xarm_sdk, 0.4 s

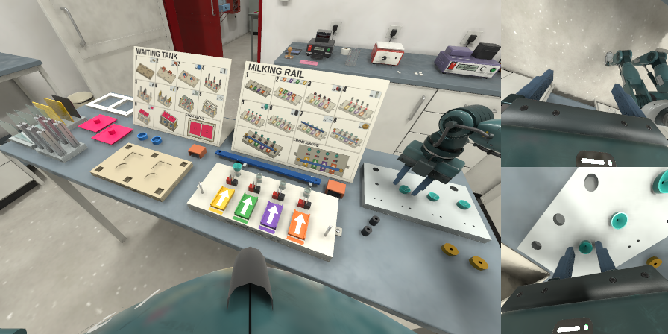R 460 -444 43, 0 0 -100, -79 -62 0, 39. L 217 471 206, 0 0 -100, -19 -98 0, 110. Base. Head 0 45. Camera 110 0 472, 70 0 -71, 0 -100 0
right.set_servo_cartesian([459.6, -444.1, 43.1, -179.9, 0.0, -51.7])
right.set_gripper_position(303)
left.set_servo_cartesian([217.2, 471.5, 205.7, -179.9, 0.2, -11.1])
left.set_gripper_position(850)
base.move(0.0, 0.0, 0.0)
head.move(-0.1, 45.3)

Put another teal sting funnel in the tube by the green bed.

right.set_servo_cartesian([457.8, -444.7, 35.0, -179.9, 0.1, -51.8])
